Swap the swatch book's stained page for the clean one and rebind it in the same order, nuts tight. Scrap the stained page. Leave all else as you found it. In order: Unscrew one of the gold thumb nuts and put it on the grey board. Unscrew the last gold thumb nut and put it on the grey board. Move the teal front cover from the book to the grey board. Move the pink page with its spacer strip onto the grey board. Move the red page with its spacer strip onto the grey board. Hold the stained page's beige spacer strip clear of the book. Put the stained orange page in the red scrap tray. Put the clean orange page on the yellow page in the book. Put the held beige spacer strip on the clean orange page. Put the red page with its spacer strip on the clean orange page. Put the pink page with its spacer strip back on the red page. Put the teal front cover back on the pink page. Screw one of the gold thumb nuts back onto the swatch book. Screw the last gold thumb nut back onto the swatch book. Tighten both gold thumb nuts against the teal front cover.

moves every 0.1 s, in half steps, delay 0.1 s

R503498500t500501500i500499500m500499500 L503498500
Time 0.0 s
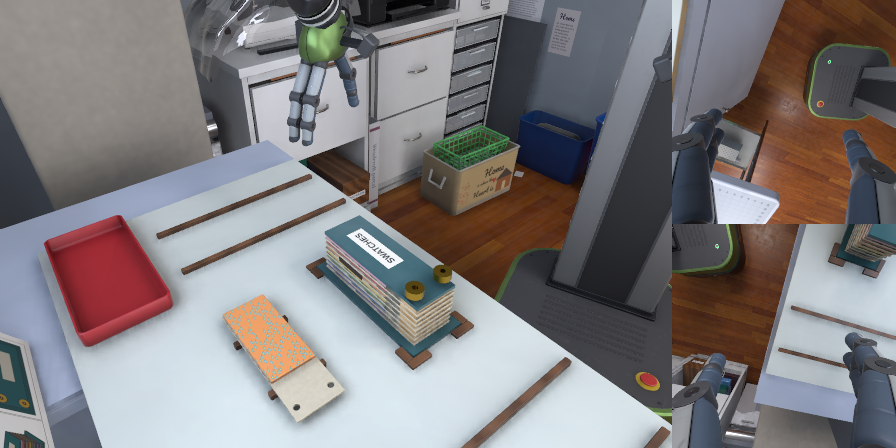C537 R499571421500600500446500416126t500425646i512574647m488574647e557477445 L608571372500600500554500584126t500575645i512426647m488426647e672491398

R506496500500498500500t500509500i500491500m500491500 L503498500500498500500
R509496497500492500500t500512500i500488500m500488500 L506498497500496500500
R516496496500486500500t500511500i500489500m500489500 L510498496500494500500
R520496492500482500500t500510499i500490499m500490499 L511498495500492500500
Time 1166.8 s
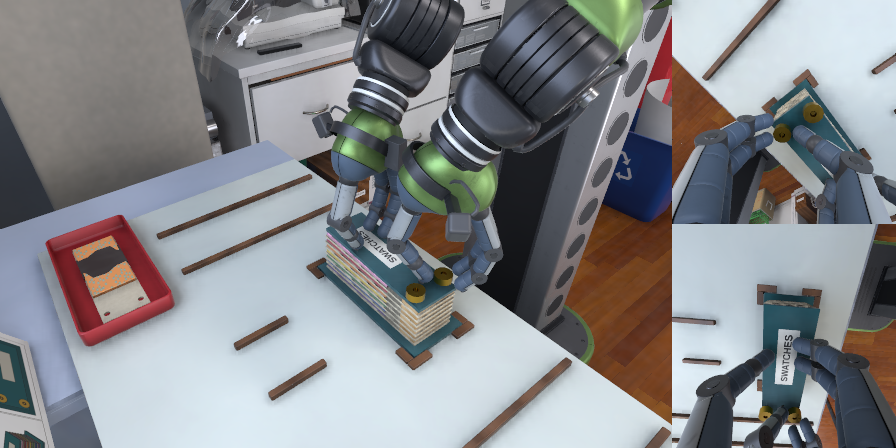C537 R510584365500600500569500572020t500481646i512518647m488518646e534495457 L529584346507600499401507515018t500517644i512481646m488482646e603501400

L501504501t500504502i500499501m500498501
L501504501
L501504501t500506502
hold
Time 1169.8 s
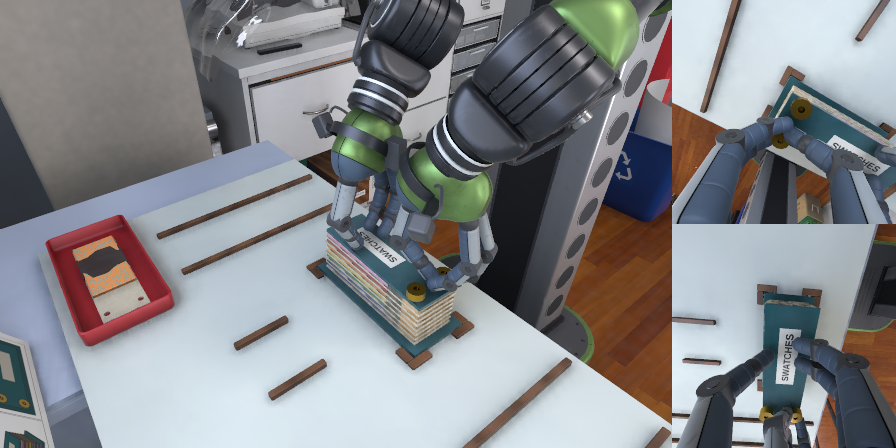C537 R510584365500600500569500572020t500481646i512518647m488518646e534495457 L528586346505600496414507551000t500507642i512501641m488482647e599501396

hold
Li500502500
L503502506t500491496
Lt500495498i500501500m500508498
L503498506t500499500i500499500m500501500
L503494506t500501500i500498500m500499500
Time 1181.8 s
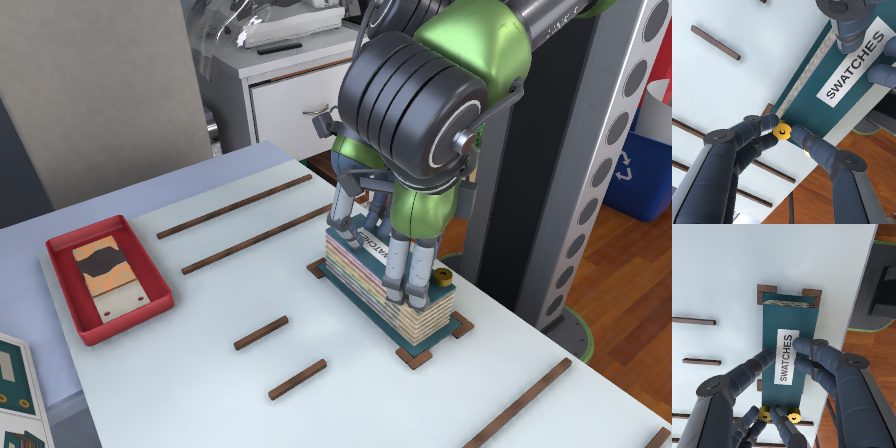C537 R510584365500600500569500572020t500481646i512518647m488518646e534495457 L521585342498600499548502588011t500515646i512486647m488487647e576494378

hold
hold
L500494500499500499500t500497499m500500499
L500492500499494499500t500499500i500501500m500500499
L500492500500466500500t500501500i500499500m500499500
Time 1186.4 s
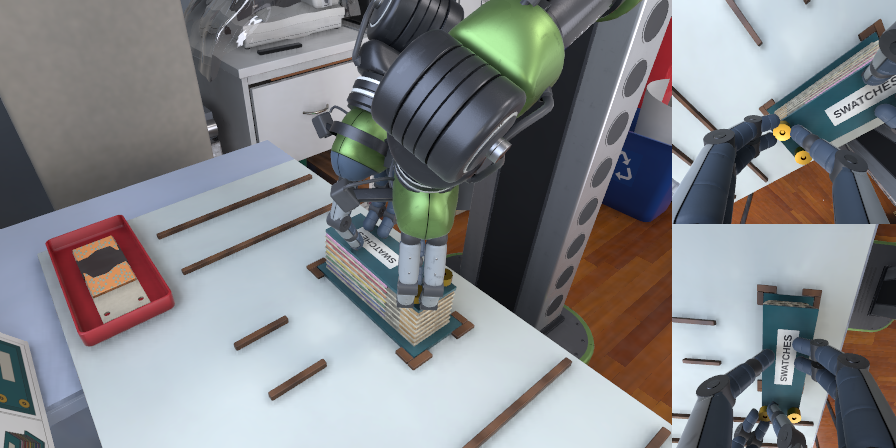C537 R510584365500600500569500572020t500481646i512518647m488518646e534495457 L521585342499600498516502599012t500515646i512487646m488486646e579496379

L503498500501556499500
hold
L501498501499508499500
hold
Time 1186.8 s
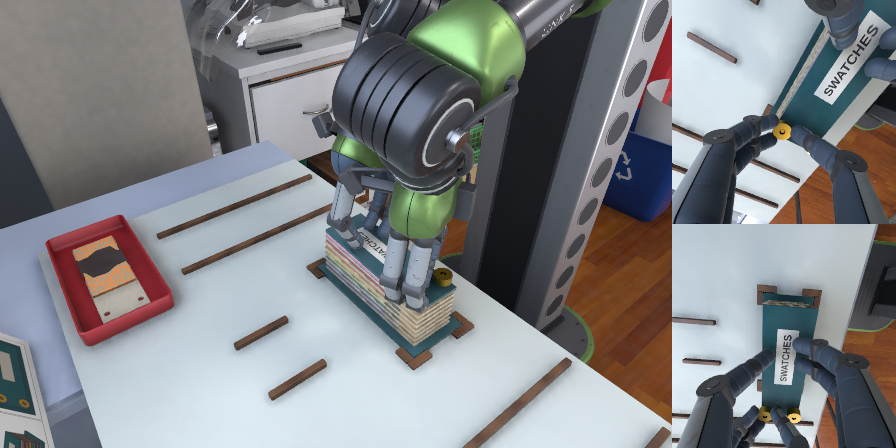C537 R510584365500600500569500572020t500481646i512518647m488518646e534495457 L521585342499600499551501586013t500516646i512486646m488486646e575494377

hold
L500494500t500496499i500502500
L499492501500494500500t500499500i500501500m500501500
L499492501500466500500t500501500i500499500m500499500
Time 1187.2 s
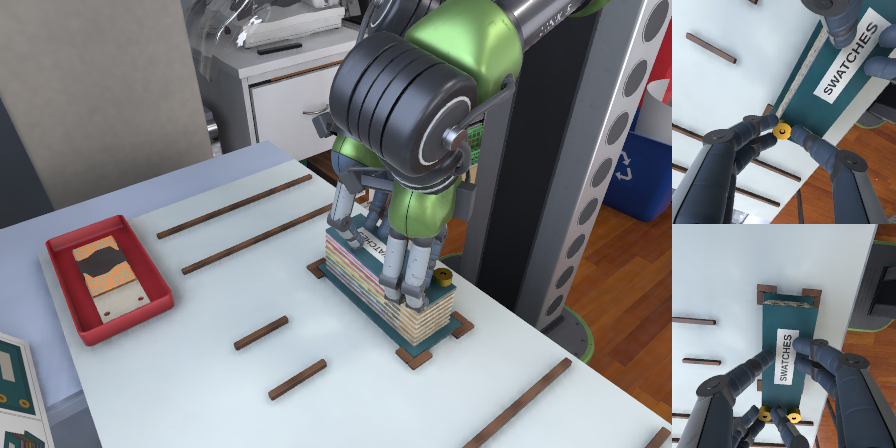C537 R510584365500600500569500572020t500481646i512518647m488518646e534495457 L522584342499600499551501586013t500516646i512485647m488486646e575494377

L500494503499434501500t500502500i500498500m500498500
L500498503499412501500t500503500i500496500m500496500
L500498503500404500500m500498500
L500498503500402500500m500498500
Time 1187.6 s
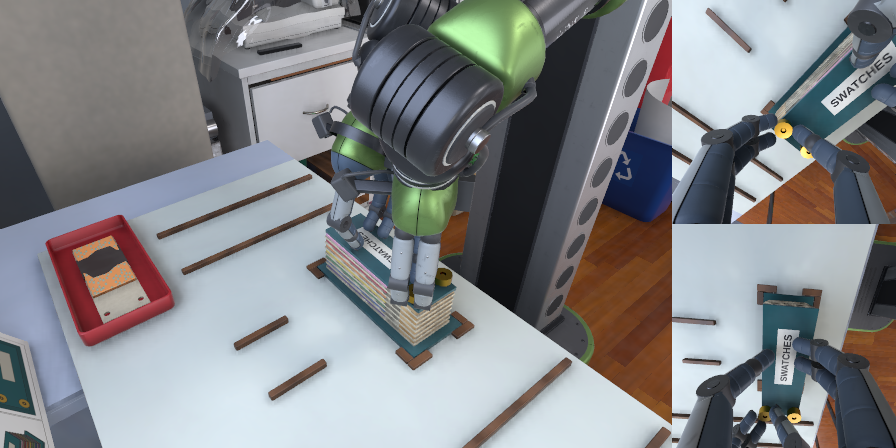C537 R510584365500600500569500572020t500481646i512518647m488518646e534495457 L521584341500600498522502598017t500518646i512484647m488484646e578495379

L500498503501402501500t500501499
L500500503501402501500i500499500m500499500
L500498503499402501500
L500498503499400501500
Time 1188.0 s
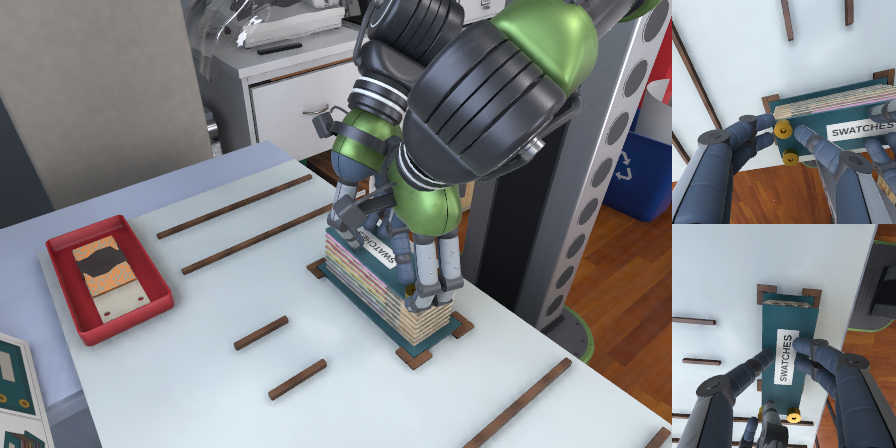C537 R510584365500600500569500572020t500481646i512518647m488518646e534495457 L521584341501600499462502592021t500520646i512482647m488482646e585498383

L500498503499400501500m500499501
L500500503499402501500
L499502501499408501500m500499500
L500502503499436501500
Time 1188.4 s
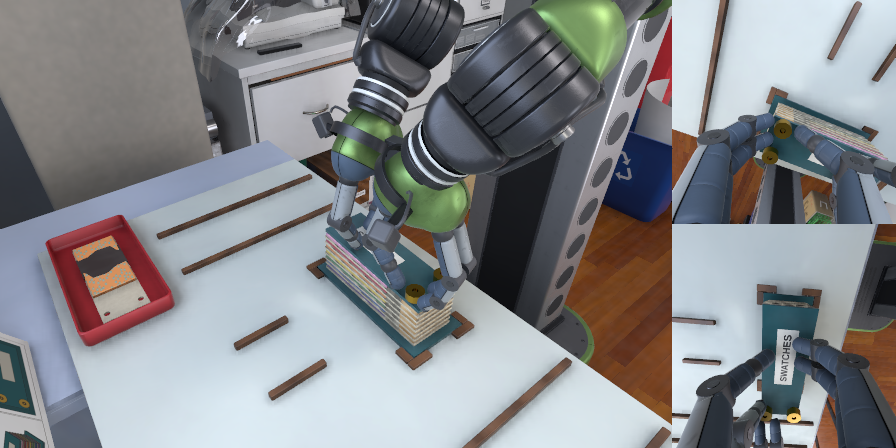C537 R510584365500600500569500572020t500481646i512518647m488518646e534495457 L521584341502600499415502553022t500520645i512481647m488481647e593500390

L500502503
hold
hold
L500500503500500500500
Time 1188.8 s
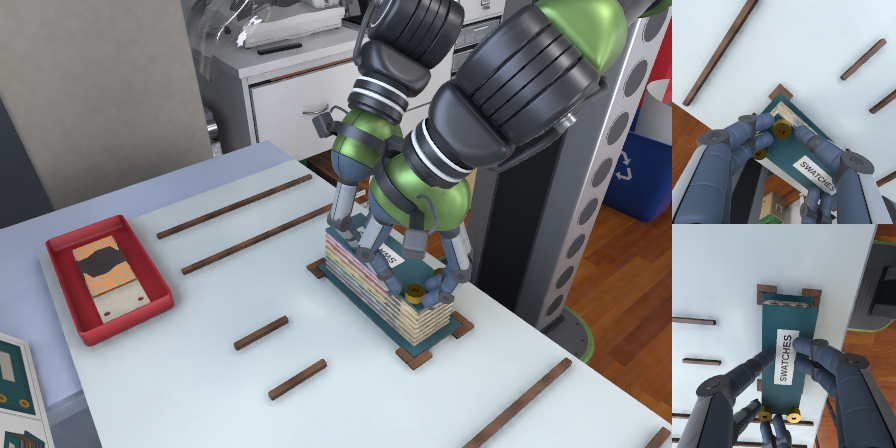C537 R510584365500600500569500572020t500481646i512518647m488518646e534495457 L521584341502600499404502528022t500520645i512481647m488481646e596501393

hold
hold
Lt500496500i500505500m500504500
Lt500495500
Lt500495500i500506500m500504500
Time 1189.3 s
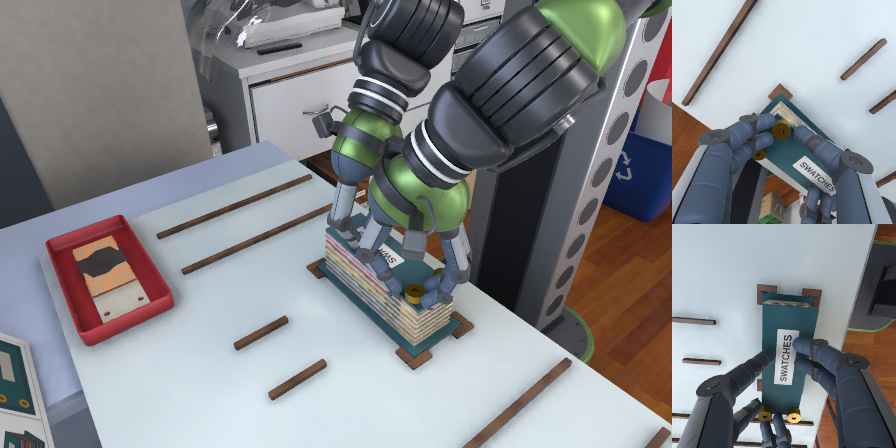C537 R510584365500600500569500572020t500481646i512518647m488518646e534495457 L521584341502600499404502528019t500519645i512483647m488482646e596501393

Lt500496500m500504500
Lt500498499i500502499m500501500
Li500503499
Lt500496498i500505498m500503499
Lt500496499
L501498501500504500500
L501498501500530500500i500504499
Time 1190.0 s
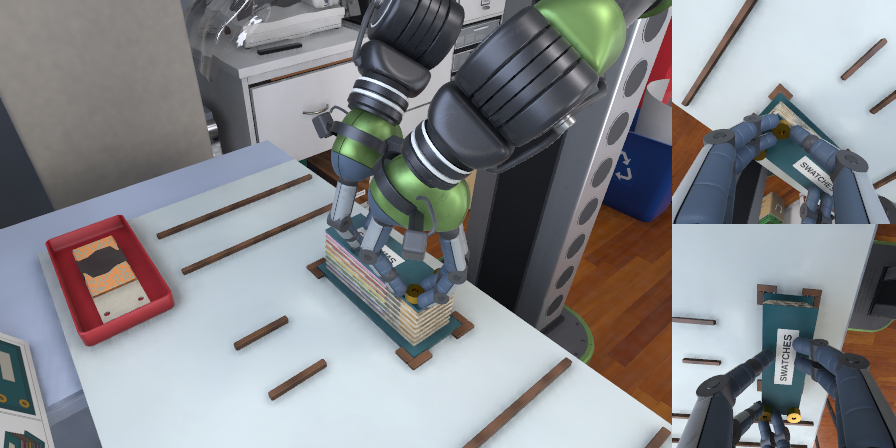C537 R510584365500600500569500572020t500481646i512518647m488518646e534495457 L521585341502600499404502528012t500515645i512486647m488486646e596501393

L503498503500556500500t500497499
L501498504500576500500
L500498503500582500500
L501498501500586500500
